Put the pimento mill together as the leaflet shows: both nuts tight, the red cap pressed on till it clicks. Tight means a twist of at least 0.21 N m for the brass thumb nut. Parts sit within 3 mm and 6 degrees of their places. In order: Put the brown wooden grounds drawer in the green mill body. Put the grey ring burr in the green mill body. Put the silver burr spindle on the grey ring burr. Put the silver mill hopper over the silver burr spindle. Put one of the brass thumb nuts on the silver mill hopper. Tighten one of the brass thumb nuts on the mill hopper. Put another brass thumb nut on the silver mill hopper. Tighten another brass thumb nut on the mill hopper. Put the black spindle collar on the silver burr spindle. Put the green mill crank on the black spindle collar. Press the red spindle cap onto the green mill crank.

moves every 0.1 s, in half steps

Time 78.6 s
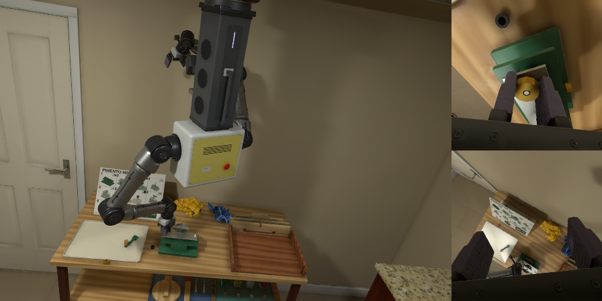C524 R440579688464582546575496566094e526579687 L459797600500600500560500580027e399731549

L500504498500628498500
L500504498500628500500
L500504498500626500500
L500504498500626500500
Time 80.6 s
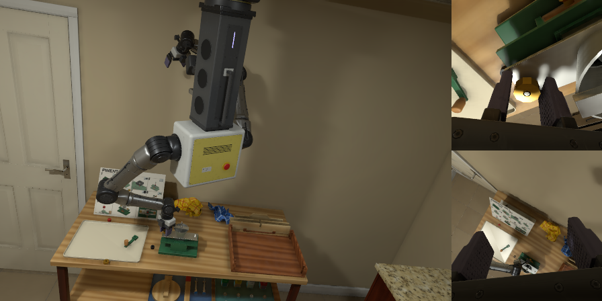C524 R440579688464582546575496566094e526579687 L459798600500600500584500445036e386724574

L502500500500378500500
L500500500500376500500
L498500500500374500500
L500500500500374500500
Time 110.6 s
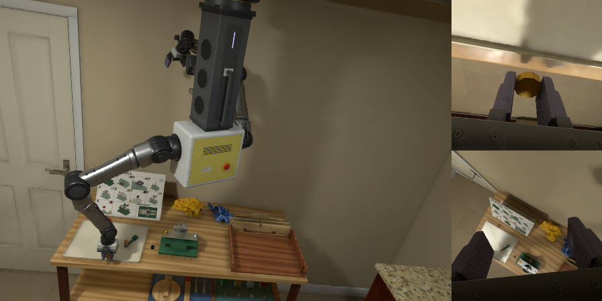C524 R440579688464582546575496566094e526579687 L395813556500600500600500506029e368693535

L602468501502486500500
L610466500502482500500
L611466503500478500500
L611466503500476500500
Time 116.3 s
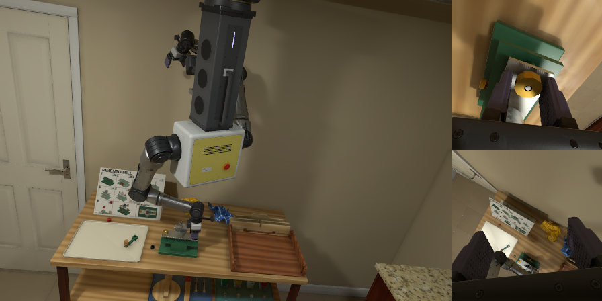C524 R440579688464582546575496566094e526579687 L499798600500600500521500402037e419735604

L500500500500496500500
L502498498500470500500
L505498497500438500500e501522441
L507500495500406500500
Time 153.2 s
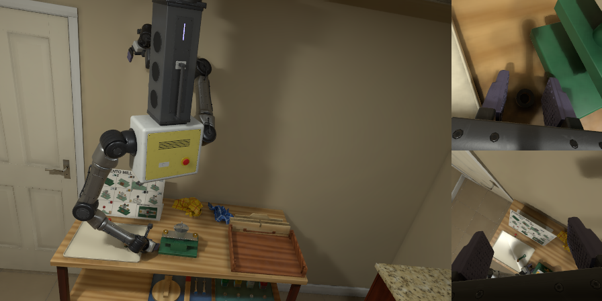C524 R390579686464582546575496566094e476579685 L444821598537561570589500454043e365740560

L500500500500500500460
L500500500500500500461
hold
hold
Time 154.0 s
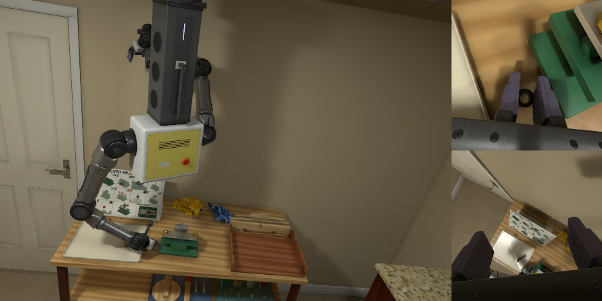C524 R390579686464582546575496566094e476579685 L444816598537561570589500454020e362739559

L500460500
L500478502
hold
hold
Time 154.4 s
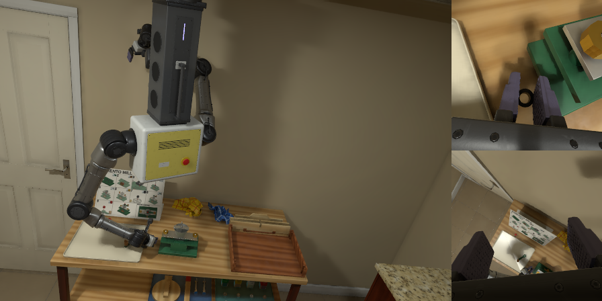C524 R390579686464582546575496566094e476579685 L444812598537561570589500454020e360738558

hold
L506474499500502500500
L512446500500508500500
L516418499500518500500e460482519
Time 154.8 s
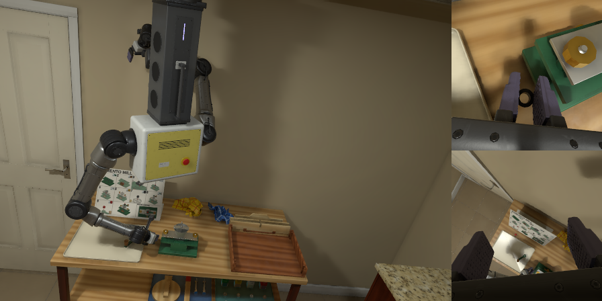C524 R390579686464582546575496566094e476579685 L446805598539561569587500450020e357737558

L522404502500528498500
L526396501500534500500
L529396499500536500500
L535398500500538500500e473484548
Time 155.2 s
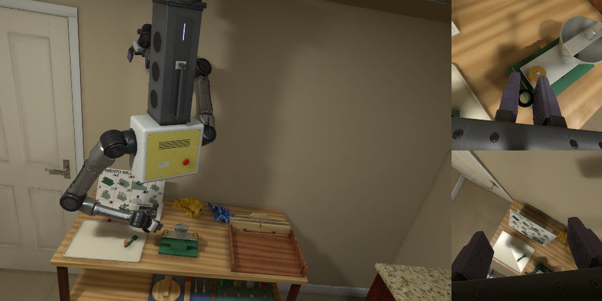C524 R390579686464582546575496566094e476579685 L451783598554561558573500431020e348733566

L544400504500538498500e489490559
L560410503500536498500e513498584
L574424508500536500500e537502607
L590452507500538500500e564508614
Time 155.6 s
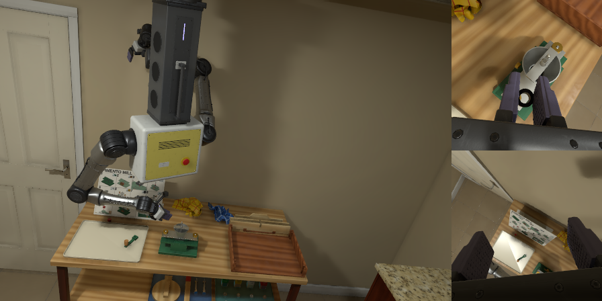C524 R390578686464582546575496566094e476579685 L464766599568561541552500415020e350732582

L598478508500536500500e581510611
L594504509500528500500
L575516510500520500500
L546526505
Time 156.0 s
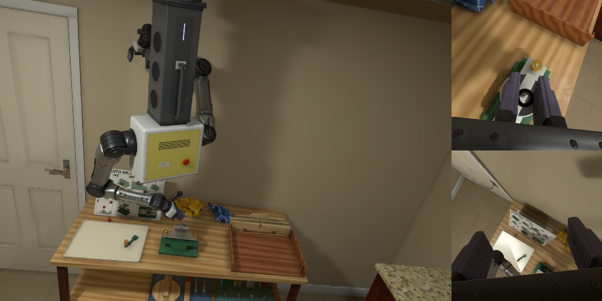C524 R390579686464582546575496566094e476579685 L482767601574561529536500407020e366734601

L520526502
L504518499
hold
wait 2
L502502500
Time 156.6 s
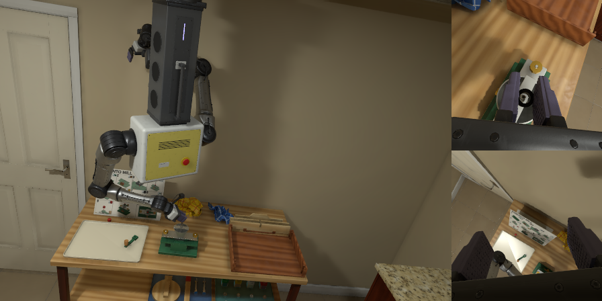C524 R390579686464582546575496566094e476579685 L483770601574561528536500407020e368735601

L502506502500502500500
L502510502
L500514502
L500516498
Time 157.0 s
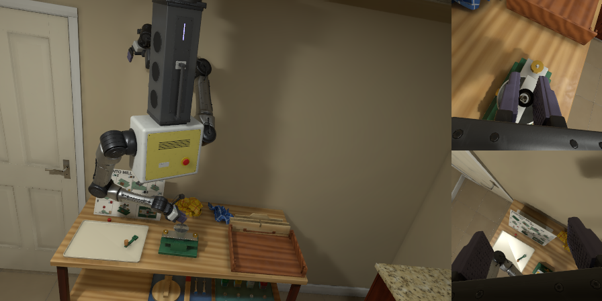C524 R390579686464582546575496566094e476579685 L483772602574561528535500406020e368735601

L500518498
L500520500
L500522500
L500524500
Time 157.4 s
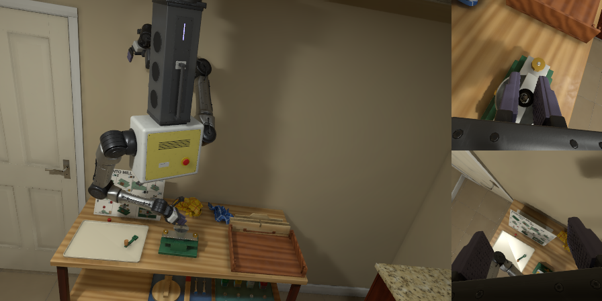C524 R390579686464582546575496566094e476579685 L483776602574561528535500406020e369735600

L500526498
L500524500
L500520500
L500512502
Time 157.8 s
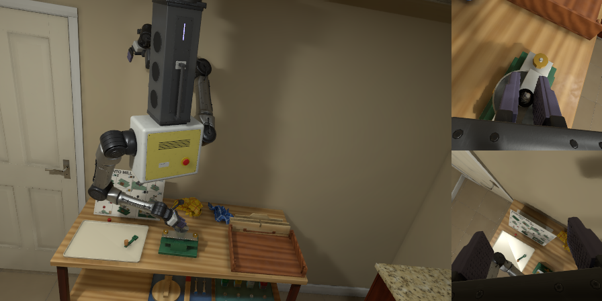C524 R390579686464582546575496566094e476579685 L483781602574561528535500406020e369736598

hold
hold
L500500500500500500514
L500500500500500500511
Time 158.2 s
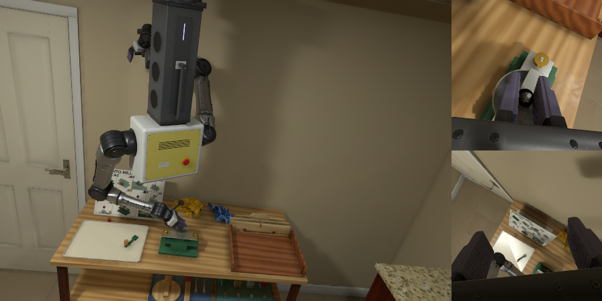C524 R390579686464582546575496566094e476579685 L483781602574561528535500406020e369736598

hold
hold
L498496500
L498478500
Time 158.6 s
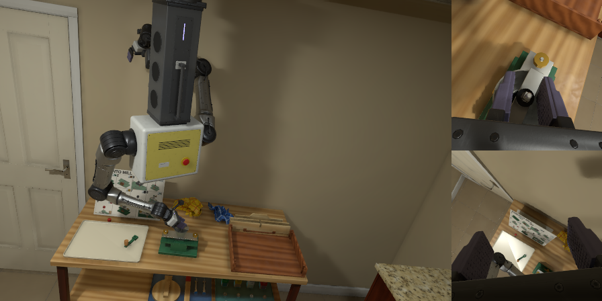C524 R390579686464582546575496566094e476579685 L483781602574561528535500406031e369736598

L490458500500498502517
L462448507497490506500
L426456513496480511500
L403486516493472515500
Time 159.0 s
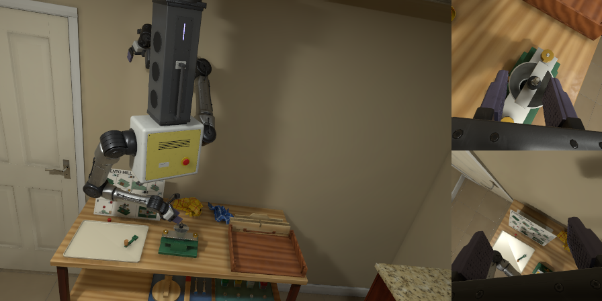C524 R390579686464582546575496566094e476579685 L473771603568565533543500410048e363733599

L397520517491466517500
L397546517488464518500
L399558516488464518500
L406566515488464518500
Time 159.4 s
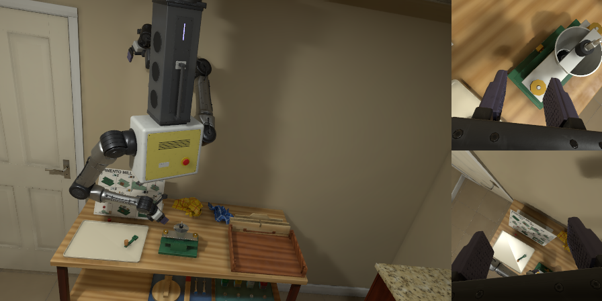C524 R390579686464582546575496566094e476579685 L452781606550576542565500424048e350730588

L408570513487464516500
L410572514485464515500
L410572514483464515500
L412572512483466513500
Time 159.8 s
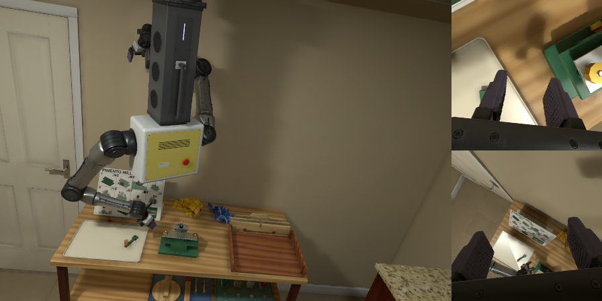C524 R390579686464582546575496566094e476579685 L433796609530585543582500443048e344729580

L413572510484466511500
L421564510486472510500
L433554508489480506500
L450538507493488503500
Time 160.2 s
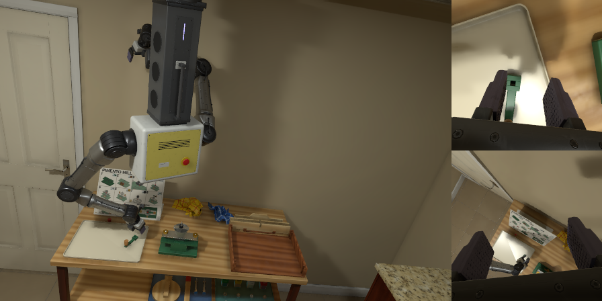C524 R390579686464582546575496566094e476579685 L418808610518590539591500458048e340727575

L467526504
L486512501
hold
L500500500
L500500500
L500502500
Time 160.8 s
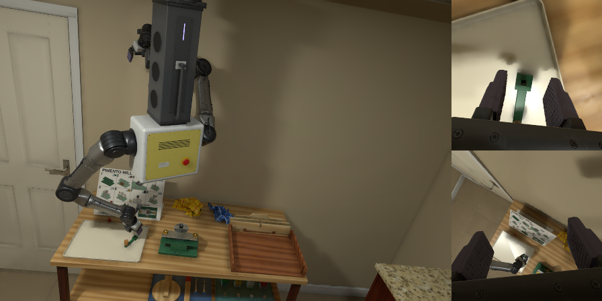C524 R390579686464582546575496566094e476579685 L415811611518590539591500459048e339726575

L501518504
L503536507500500502500
L505542507
L503540505
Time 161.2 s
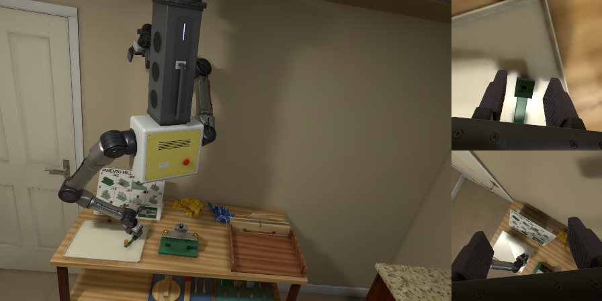C524 R390579686464582546575496566094e476579685 L415817612517591539591500459048e342728576

L500532502
L500524500
L498512500500498500500
hold
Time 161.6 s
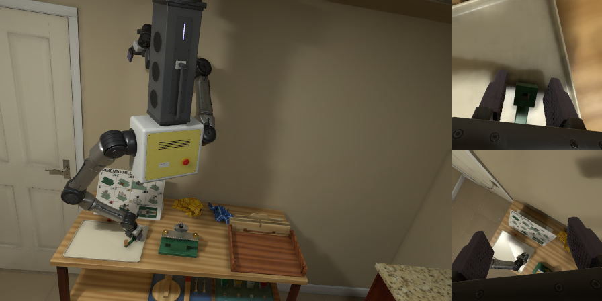C524 R390579686464582546575496566094e476579685 L415822612517591539591500459048e345730576

L500500500
L500500500500500500460
L500500500500500500460
L500500500500500500460
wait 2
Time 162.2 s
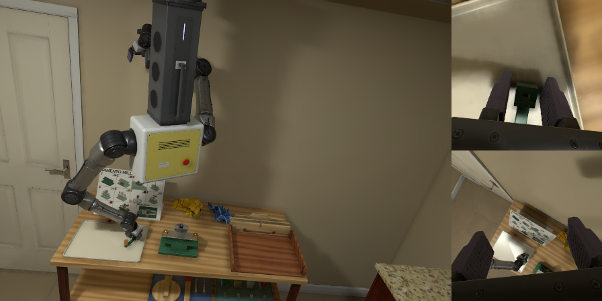C524 R390579686464582546575496566094e476579685 L415822612517591539592500460035e345730576

L500500500500500500461
hold
hold
L500496500
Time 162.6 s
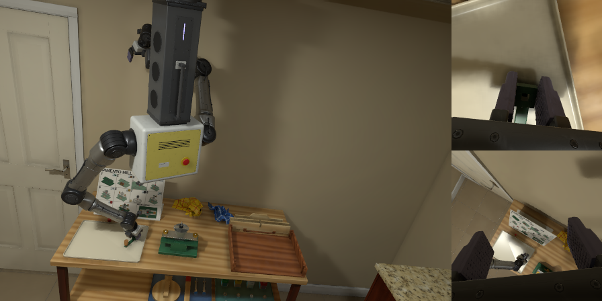C524 R390579686464582546575496566094e476579685 L415822612517591539592500460026e345730576

L500478500
L500458500
L498454500
L500462500
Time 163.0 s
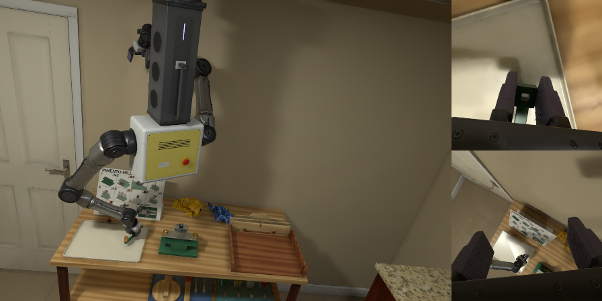C524 R390579686464582546575496566094e476579685 L415814612517591539592500460026e342728576

L502478500
hold
hold
hold
hold
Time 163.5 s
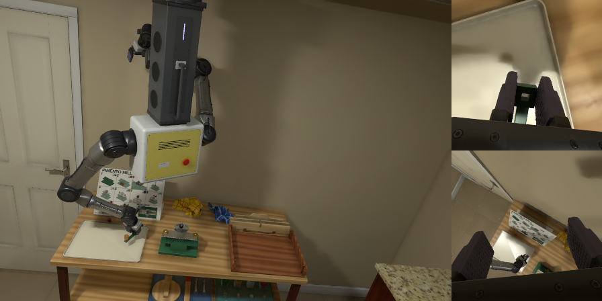C524 R390579686464582546575496566094e476579685 L415813612517591539592500460026e341727576

L521484496500504500500
L544466492500510500500
L569450489500524500500
L580442486498536500500
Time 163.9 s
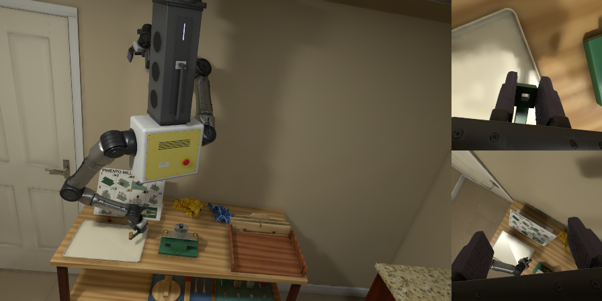C524 R390579686464582546575496566094e476579685 L425805610521591537586500449026e342728579

L588436486498544500500
L588436486500548500500
L588436484500550500500
L586436484500550500500
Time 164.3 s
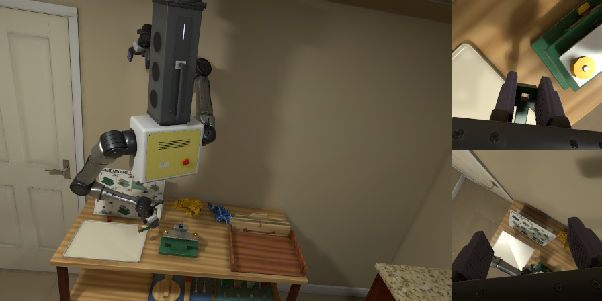C524 R390579686464582546575496566094e476579685 L443792607532591527564500423026e349728593

L588436484498550500500
L588436484498550500500
L588436484500550500500e574490583
L587438482500548500500e581486578
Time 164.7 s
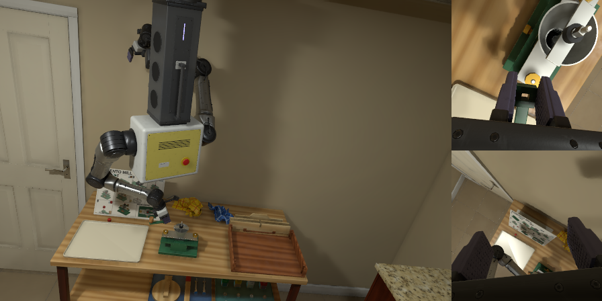C524 R390579686464582546575496566094e476579685 L462779604540591514533500406026e362727611

L589440482500548500500e591480578
L588446484500548500500e596476575
L582462485498536500500e592482554
L570482487498524500500e578492529
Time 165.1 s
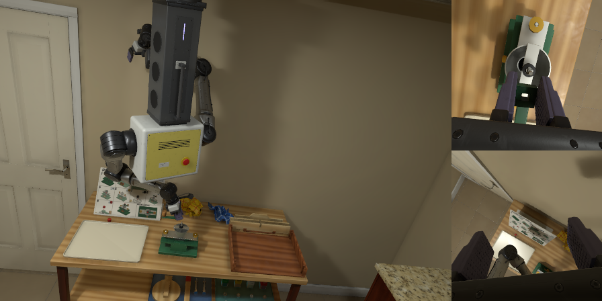C524 R390579686464582546575496566094e476579685 L479769601542591502505500400026e380723626

L544504492500512500500e548500507
L519520497e521506496
L502518500e503506494
hold
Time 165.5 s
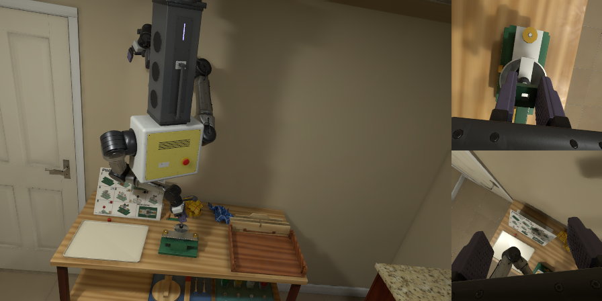C524 R390579686464582545575496566094e476579685 L483772601542591501501500400026e386723626

hold
L500500500
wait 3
L502500500
hold
hold
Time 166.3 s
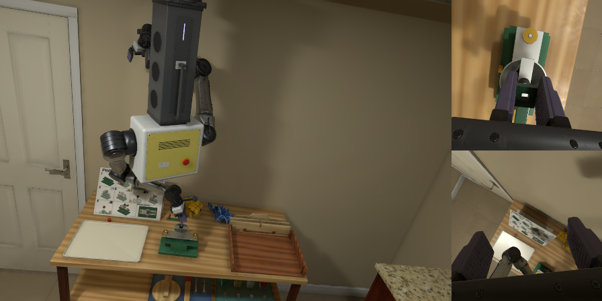C524 R390579686464582546575496566094e476579685 L484772601542591501501500400026e387724626

hold
L498508500
L498518500
L498520498
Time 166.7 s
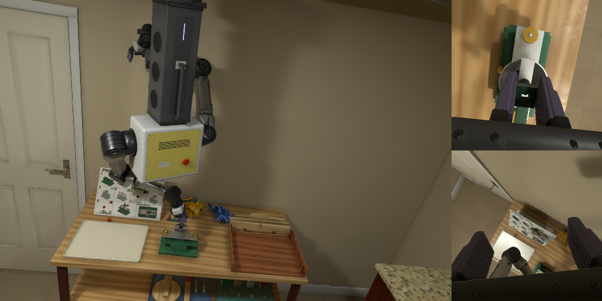C524 R390579686464582546575496566094e476579685 L483774601542591501501500400026e387724626

L500518500
L500516500
L500516500
L498516500
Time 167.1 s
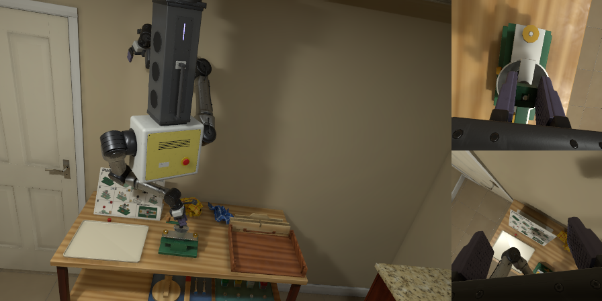C524 R390579686464582546575496566094e476579685 L483778600542591501501500400026e387725625

L498516502
L500510500
hold
hold
L500502500500500500514
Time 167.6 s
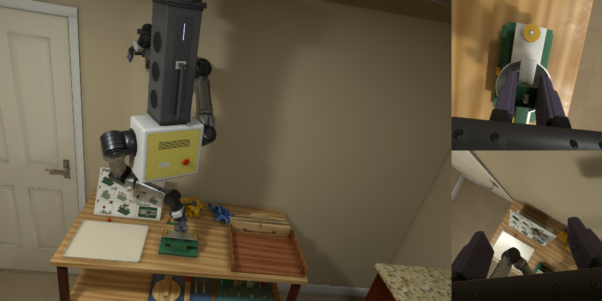C524 R390579686464582546575496566094e476579685 L483780600542591501501500400026e387725624

L500502500500500500511
hold
hold
hold
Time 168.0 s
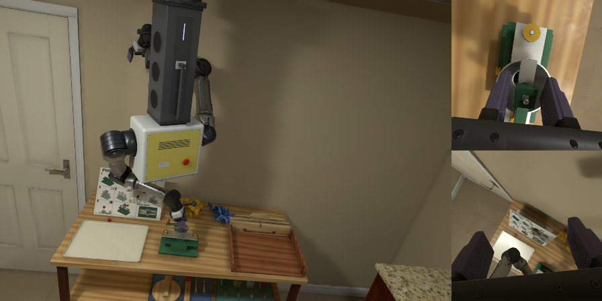C524 R390579686464582546575496566094e476579685 L483780600542591501501500400040e387725624

hold
L500496500
L496474501
L487452506500498500514e484486511
L458442517498490498507e450482509
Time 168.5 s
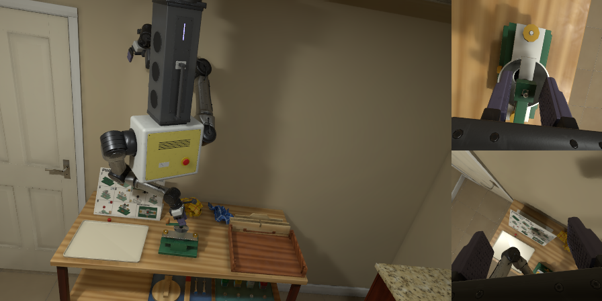C524 R390579686464582546575496566094e476579685 L482775601542591501502500400037e385724625

L426446525499480494500e413482498
L404458535502468490500e382486476
L397472538503458486500e370492447
L393492539503450486500e364496422
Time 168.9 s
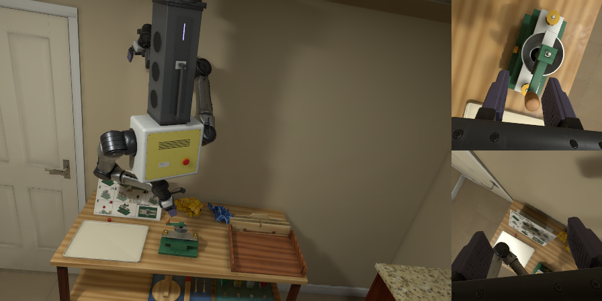C524 R390579686464582546575496566094e476579685 L465766607547588511522500403044e364721620

L393508541505448485500e372494403
L393524541507448485500e383492388
L395534541509448485500e398492379
L397544540508448487500e420494375
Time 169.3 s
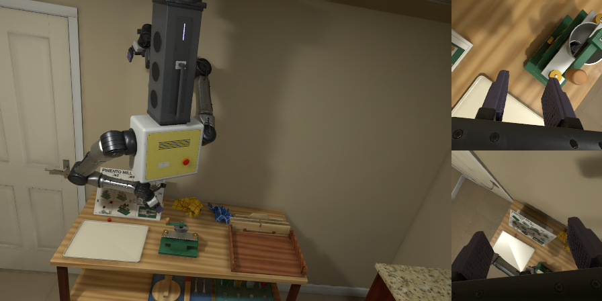C524 R390579686464582546575496566094e476579685 L443769615548582532556500417044e340719599

L399550538510448488500
L400554536512450490500
L400554536514450490500
L399554538514448490500
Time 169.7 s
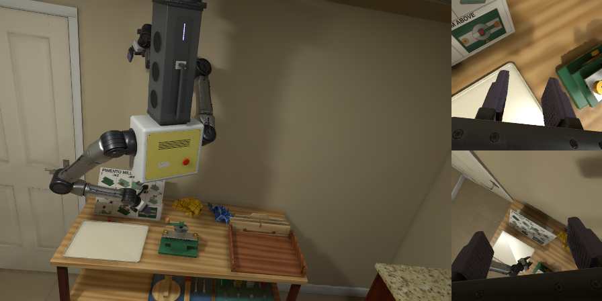C524 R390579686464582545575496566094e476579685 L422780623538575554581500442044e331718575

L398556536514448492500
L398554534515448495500
L396554533515448495500
L396554533515448497500
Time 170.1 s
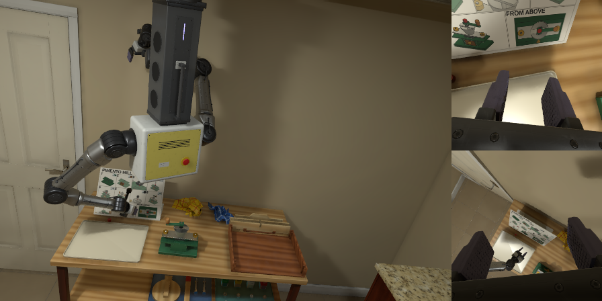C524 R390579686464582545575496566094e476579685 L401791629518567572597500475044e332720557

L396554535516448499500
L398554536516450499500
L400554532514454501500
L407550529512464502500e523520506
